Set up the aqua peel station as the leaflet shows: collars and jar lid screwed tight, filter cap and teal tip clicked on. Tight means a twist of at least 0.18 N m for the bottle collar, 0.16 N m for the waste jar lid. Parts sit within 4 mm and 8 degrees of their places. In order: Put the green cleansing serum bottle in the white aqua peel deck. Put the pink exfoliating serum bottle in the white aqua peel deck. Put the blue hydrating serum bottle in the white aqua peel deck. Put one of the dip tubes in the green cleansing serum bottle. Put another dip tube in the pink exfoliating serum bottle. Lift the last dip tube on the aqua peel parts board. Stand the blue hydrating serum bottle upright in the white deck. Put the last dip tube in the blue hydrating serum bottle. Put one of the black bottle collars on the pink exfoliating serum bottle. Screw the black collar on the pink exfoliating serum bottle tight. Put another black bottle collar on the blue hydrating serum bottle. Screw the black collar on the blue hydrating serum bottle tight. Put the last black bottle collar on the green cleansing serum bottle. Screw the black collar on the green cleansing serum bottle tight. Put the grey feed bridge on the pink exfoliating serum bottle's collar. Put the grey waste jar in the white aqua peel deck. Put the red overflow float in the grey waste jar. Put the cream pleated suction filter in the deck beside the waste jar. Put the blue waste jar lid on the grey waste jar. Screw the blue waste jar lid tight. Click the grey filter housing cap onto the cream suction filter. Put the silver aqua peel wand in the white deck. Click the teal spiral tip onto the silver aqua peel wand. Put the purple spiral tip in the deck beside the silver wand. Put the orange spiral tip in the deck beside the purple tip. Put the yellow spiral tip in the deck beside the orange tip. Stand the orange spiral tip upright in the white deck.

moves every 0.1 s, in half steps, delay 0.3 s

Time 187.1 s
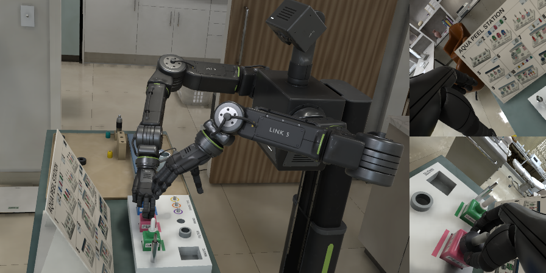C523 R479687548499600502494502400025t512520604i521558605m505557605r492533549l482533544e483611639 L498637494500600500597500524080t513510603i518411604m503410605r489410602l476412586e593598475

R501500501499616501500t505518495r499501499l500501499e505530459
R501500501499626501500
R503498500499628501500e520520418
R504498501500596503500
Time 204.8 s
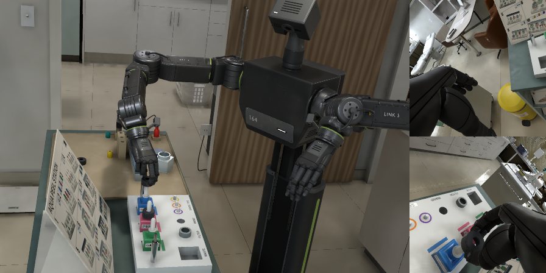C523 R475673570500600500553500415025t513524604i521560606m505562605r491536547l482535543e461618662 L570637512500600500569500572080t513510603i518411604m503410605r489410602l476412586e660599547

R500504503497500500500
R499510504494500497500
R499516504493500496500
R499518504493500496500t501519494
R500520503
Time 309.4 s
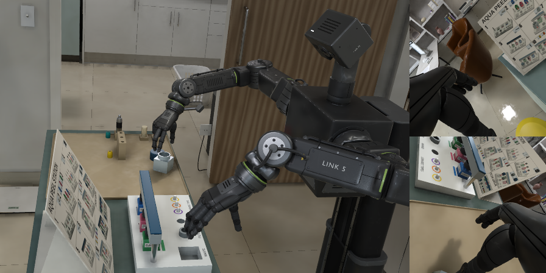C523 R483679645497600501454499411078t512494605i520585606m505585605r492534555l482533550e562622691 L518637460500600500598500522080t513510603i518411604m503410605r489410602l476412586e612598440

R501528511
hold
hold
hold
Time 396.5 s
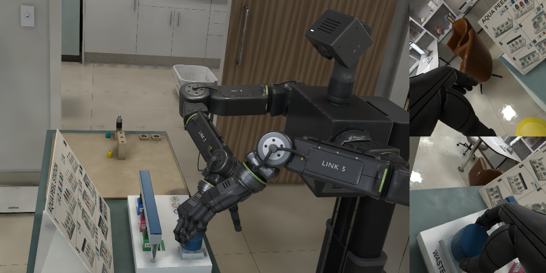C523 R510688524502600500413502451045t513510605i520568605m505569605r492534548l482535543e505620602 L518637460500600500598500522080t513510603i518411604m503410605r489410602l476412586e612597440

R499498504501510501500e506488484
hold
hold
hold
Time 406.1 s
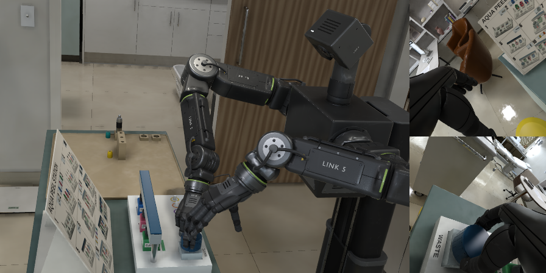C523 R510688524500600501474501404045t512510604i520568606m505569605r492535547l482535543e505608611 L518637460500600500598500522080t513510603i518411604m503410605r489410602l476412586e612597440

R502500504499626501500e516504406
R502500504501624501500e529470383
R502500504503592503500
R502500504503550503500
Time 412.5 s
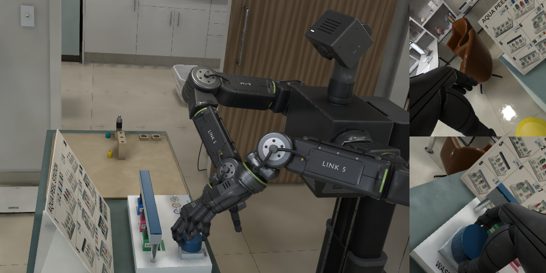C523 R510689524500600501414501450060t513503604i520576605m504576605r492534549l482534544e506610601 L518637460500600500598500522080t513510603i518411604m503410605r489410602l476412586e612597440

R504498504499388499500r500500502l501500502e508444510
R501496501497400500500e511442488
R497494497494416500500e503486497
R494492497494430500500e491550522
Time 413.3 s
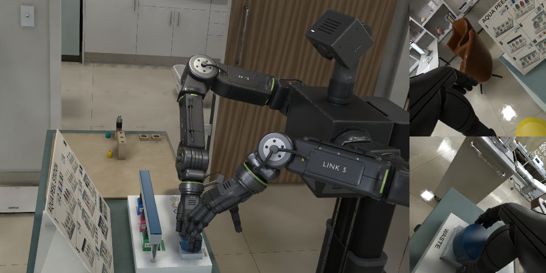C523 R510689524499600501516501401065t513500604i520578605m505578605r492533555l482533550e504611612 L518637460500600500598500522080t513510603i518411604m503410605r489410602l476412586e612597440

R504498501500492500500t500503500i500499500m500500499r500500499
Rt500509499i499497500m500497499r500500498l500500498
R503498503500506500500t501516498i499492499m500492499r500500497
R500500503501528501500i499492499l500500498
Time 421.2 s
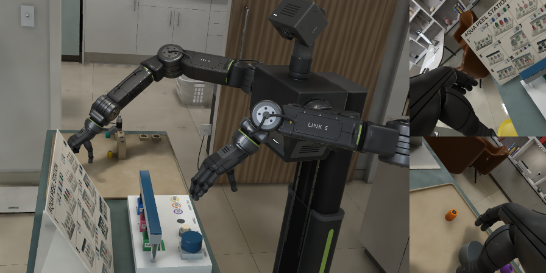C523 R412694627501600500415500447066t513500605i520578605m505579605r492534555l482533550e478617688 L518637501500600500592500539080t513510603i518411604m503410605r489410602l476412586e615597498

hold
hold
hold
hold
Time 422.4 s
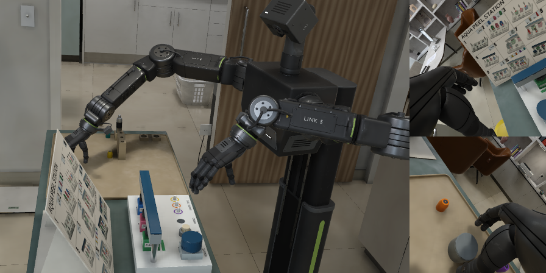C523 R410699630501600500416501446066t513500605i520578605m505579605r492534555l482533550e474621693 L518637506500600500591500541080t513510603i518411604m503410605r489410602l476412586e614597505

R501510501t500510500i500488500m500488500
Rt500510500i500489500m500488500
Rt500510500i500489500m500488500
Rt500509500i500495500m500495500
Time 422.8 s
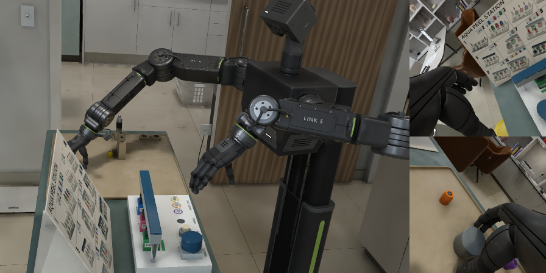C523 R410703630501600500416501446052t513506605i520571605m505571605r492534555l482533550e474623692 L518637506500600500591500541080t513510603i518411604m503410605r489410602l476412586e614597505

Rt500509500i500494500m500495500
Rt500503499i500497499m500498499
R501496501t501513497i499491498m500492497r500500498l501500498
R503488500t502524494i499487497m500488496
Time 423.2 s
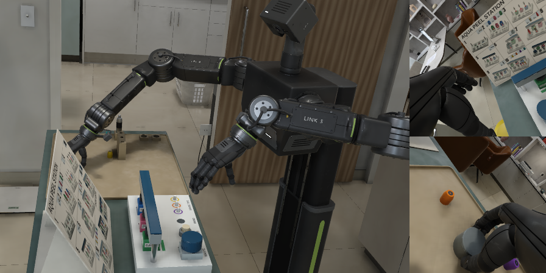C523 R409703630500600500416501446036t512514605i520563606m505562606r492534555l482533550e474623692 L518637506500600500591500541080t513510603i518411604m503410605r489410602l476412586e614597505

R504476501t503526493r500500498
R504468501t503528492i498485497m499486496r500500498l501500498
R504466501r500500498
R503476500i498484496r500500498l500500498
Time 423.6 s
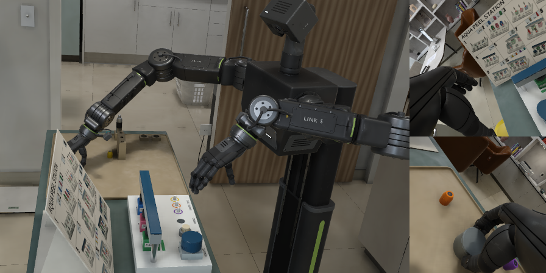C523 R410701630500600500416501446033t512514604i520561605m506560605r492534553l482533548e474623692 L518637506500600500591500541080t513510603i518411604m503410605r489410602l476412586e614597505

Rr500500498l500500498
R501496501t502520495i499488497m500490497r500500498
Rt502519496m501491497r500500498l500500498
Rr500500498l500501498
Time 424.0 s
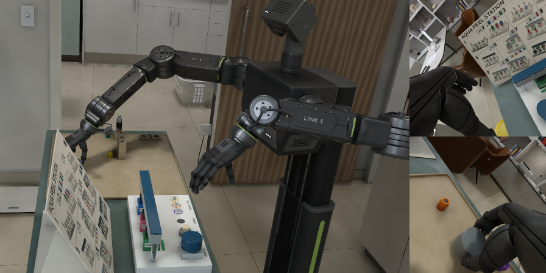C523 R410697630500600500416500446032t512515604i520561606m504559605r492534551l482533546e474621694 L518637506500600500591500541080t513510603i518411604m503410605r489410602l476412586e614597505

R503496503
R507482501500498500500
R511462497500496500500i498489497r499501499l500501499
R527440482500492500500e505468513
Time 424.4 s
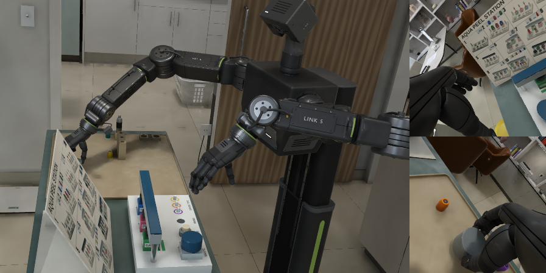C523 R410697630500600500416501446033t512514605i521560605m505559605r492534548l482534543e474621694 L518637506500600500591500541080t513510603i518411604m503410605r489410602l476412586e614597505

R546424461500486500500e505458510
R567424445500482500500t503522495r500501499e505460507
R582432431500478500500t503525493i498488497m500490496e501462496
R589442424499476499500t504527493i498486497m499489496r500501499e499468489
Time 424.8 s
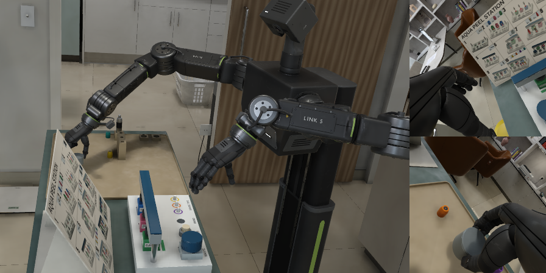C523 R414688627500600500418500442033t512514605i521560605m505559605r491535548l482535543e475616696 L518637506500600500591500541080t513510603i518411604m503410605r489410602l476412586e614597505

R593450419499476499500t504528492i497485496m499488496e496470478
R593456419499476499500r500501500
R594460418500476500500
R594464421500476500500
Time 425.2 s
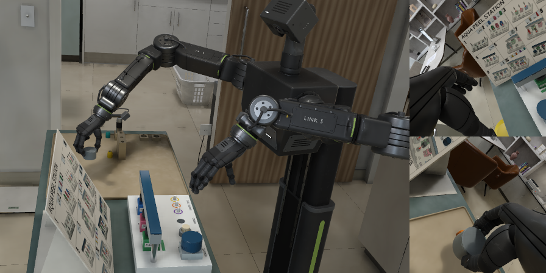C523 R428677614500600500427500432032t513515604i520561605m504559605r491536547l482535542e475610695 L518637506500600500591500541080t513510603i518411604m503410605r489410602l476412586e614597505

R596468422500478497500
R594468421500478497500e492478447
R592466417499478499500e493474437
R595468414500476500500e495472428
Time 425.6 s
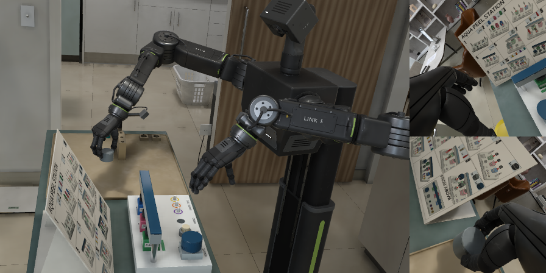C523 R444671600500600500437500422032t514515604i519561605m504558605r492536547l482535542e474606689 L518637506500600500591500541080t513510603i518411604m503410605r489410602l476412586e614597505

R597472415500476500500
R600476418499476499500t501527492
R598478422499478499500
R598484422499478499500t501524494i499486497m501490497e505488421
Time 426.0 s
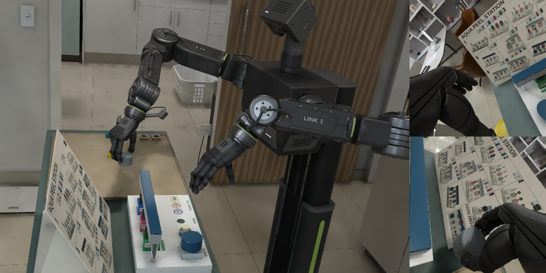C523 R460666584500600501448501414032t514515604i519561605m504558605r492536547l482535542e473601677 L518637506500600500591500541080t513510603i518411604m503410605r489410602l476412586e614597505

R598490422500478500500t502526493i499485496m501489496e509492413
R601494419500478500500t502523494i499486497m501490496e513496409
R600500418499478499500t503526493i498485496m500488495e518500406
R597512415497478500500t502519496i498489497m500491497
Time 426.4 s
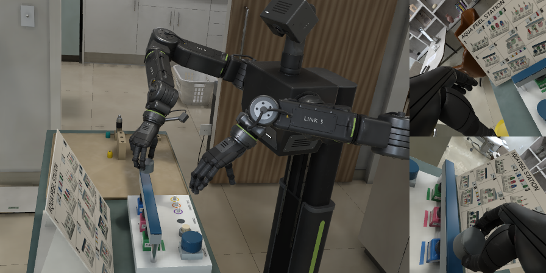C523 R477663570500600501460501408032t512515604i520561606m505559605r492536547l482535542e474599663 L518637506500600500591500541080t513510603i518411604m503410605r489410602l476412586e614597505

R591528418497478500500t503521495i497488497m500490497
R586550424497478500500t503524494i497486497m500489496
R575568433499478499500t504527492i498485496m500488495
R556582454499482499500e521554435
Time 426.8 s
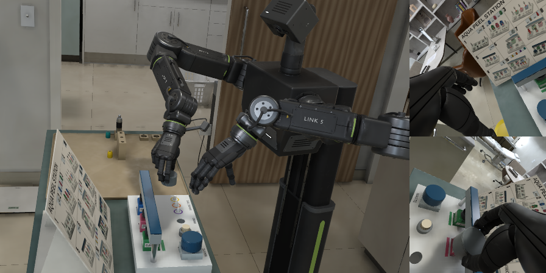C523 R494665555500600501473501404032t512515604i520560605m505559605r492536547l482535542e477600646 L518637505500600500591500541080t513510603i518411604m503410605r489410602l476412586e614597505

R537584471497486500500
R518572489t503527492
R506552497
R500530503
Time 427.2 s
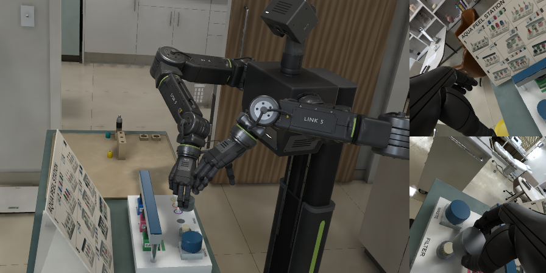C523 R505678544500600501484501401032t513515604i521560606m506559605r492536547l482535542e481609634 L518637505500600500591500541080t513510603i518411604m503410605r489410602l476412586e614597505

R500512503500500500500t503520496i498488497m499491497
Rt503519496i498489497
hold
Rm500492497
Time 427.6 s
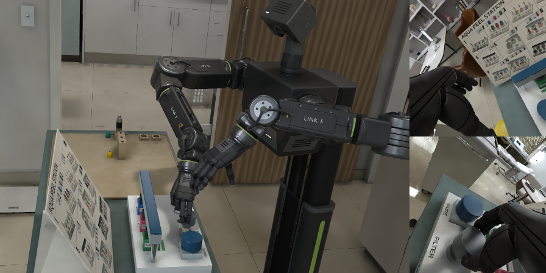C523 R506685544500600500486500401032t513515604i521560606m506559605r492536547l482535542e481614633 L518637506500600500591500541080t513510603i518411604m503410605r489410602l476412586e614597505

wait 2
R499498504
hold
R499498504
hold
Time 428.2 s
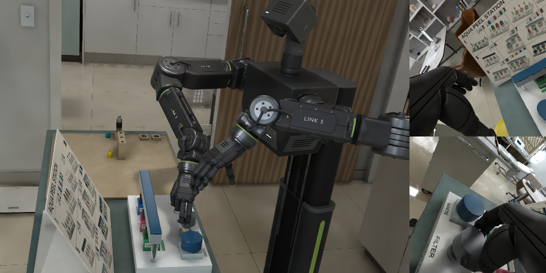C523 R506685544500600500486500401032t513514605i520560605m505558605r492536547l482535542e482614632 L518637506500600500591500541080t513510603i518411604m503410605r489410602l476412586e614597505

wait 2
R500502503
R499506501
R497508503
R497510503
R497510503499500501500
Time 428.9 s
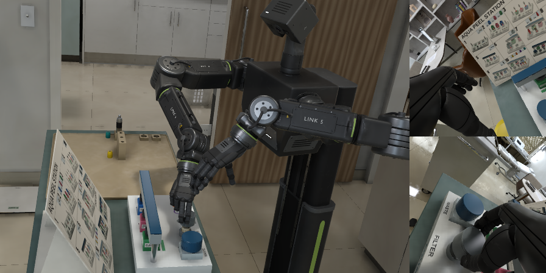C523 R505685544500600500486500401032t513514605i520560605m505558605r492536547l482535542e481615633 L518637506500600500591500541080t513510603i518411604m503410605r489410602l476412586e614597505

R499510501
R500510503
R500510503t501520496
R502514504
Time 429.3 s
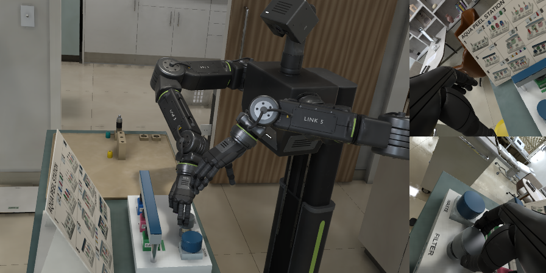C523 R504687544500600500486500401032t513514605i520560605m505558605r492536547l482535542e481616633 L518637506500600500591500541080t513510603i518411604m503410605r489410602l476412586e614597505

R502516504
R502518504
R503516503
R503512503
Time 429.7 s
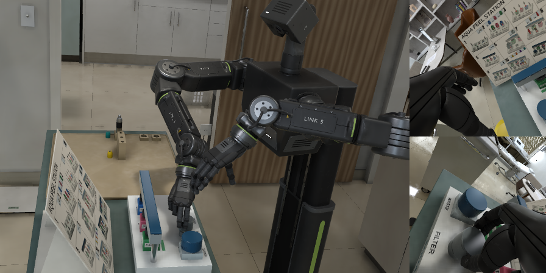C523 R504690544500600500486500401032t513514605i520560605m505558605r492536547l482535542e481618632 L518637506500600500591500541080t513510603i518411604m503410605r489410602l476412586e614597505

hold
hold
hold
R500502503t502522495i498488497m500492497
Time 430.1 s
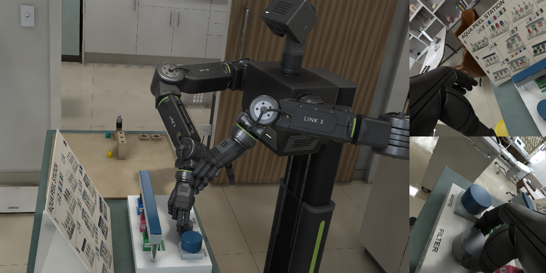C523 R505692544500600500486500401032t513514605i520560605m505558605r492536547l482535542e482620632 L518637506500600500591500541080t513510603i518411604m503410605r489410602l476412586e614597505

R500506503t502524494i498487497m500491497
R500508503t503524494
R501508501
R502508504t503525493i498485496m500489496
R502510504
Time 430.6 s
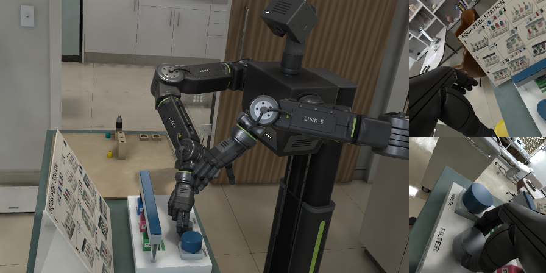C523 R505693544500600500486500401032t513515604i520561605m505558605r492536547l482535542e482621632 L518637506500600500591500541080t513510603i518411604m503410605r489410602l476412586e614597505

R500514503t503528492i498484496m500488496e500522503
R501516501t503531490i497482495m500486495e500528503
R501516501t503532489i497481494m500486494e501528501
R500514503
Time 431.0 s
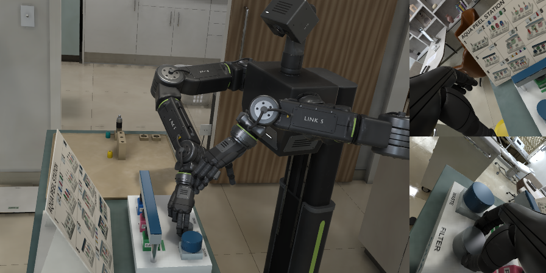C523 R505694544500600499486499401032t513515604i520561605m505558605r492536547l482535542e482622632 L518637506500600500591500541080t513510603i518411604m503410605r489410602l476412586e614597505

R500508503
R500502503e499514504
hold
hold
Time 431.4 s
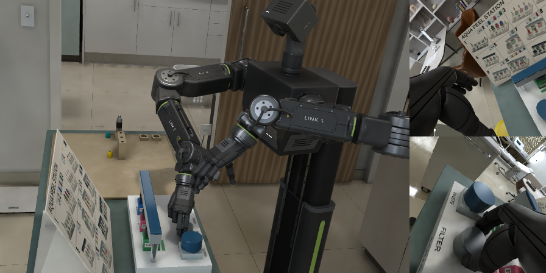C523 R505695544500600499486499401031t513515604i520560605m505558604r492536547l482535542e482624633 L518637506500600500591500541080t513510603i518411604m503410605r489410602l476412586e614597505

R502502504
Rt503531490i498483495m499487495
hold
R500502503t502527492i498485496m500489496
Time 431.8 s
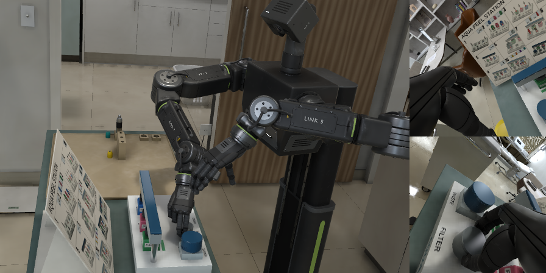C523 R505694544500600500486500401032t513515604i520560605m506558605r492536547l482535542e481625633 L518637506500600500591500541080t513510603i518411604m503410605r489410602l476412586e614597505

R499498504t502520496i499489498m500493498
R496494504t501515498i499491498m501495499
R499490504t501511498i499492498m500496499
R499488504t500508499i499493499m500497500
R500488506t500507499i499494499m500498499l500500501
Rt500505499i499495499m500498499r500499501
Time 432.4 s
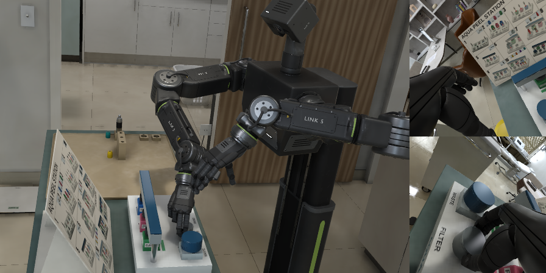C523 R504694544500600500486500401033t513514605i520561605m506558605r492536547l482535542e481625634 L518637505500600500591500541080t513510603i518411604m503410605r489410602l476412586e614597505

Rm500499499r500499502l500500502
Rt499503500i499495499r500499502l501499502
Rr500499502l501499502
Rt499502500i500496500m500499500
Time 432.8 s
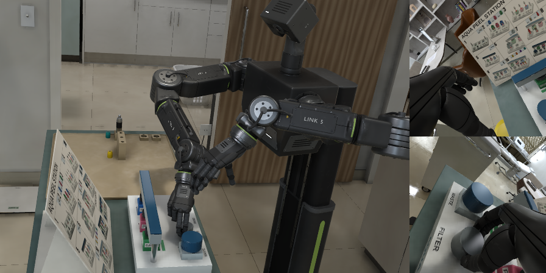C523 R504693544500600500486500401034t514514604i520562606m505559605r492536548l482535543e481625634 L518637505500600500591500541080t513510603i518411604m503410605r489410602l476412586e614597505

R502494504t500501500i500499500r500500499l500501500
R503492503t500500499i500501500m500501500l500500499
Rt500499500i500501500m500501500l500500499
R503492503t500498500i500502500m500502500l500500499
R501480501t500497500i500502500m500503500
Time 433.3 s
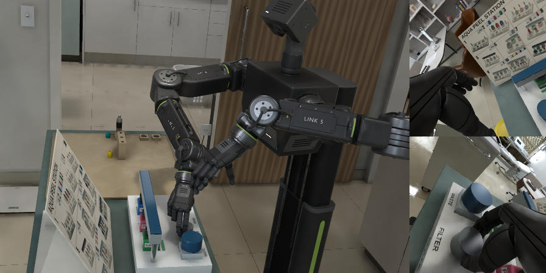C523 R504693544500600500486500401035t513514605i520563606m505559606r492535549l482534545e481624634 L518637506500600500591500541080t513510603i518411604m503410605r489410602l476412586e614597505

R500462506t500495500i500506500m500508500r500500501l500500501
R494448522t500491500i500509499m500512500r500499502
R484442545t500494500r500498503l501498503
R468446576500502500500t500497500r500499504l501498503e469452569
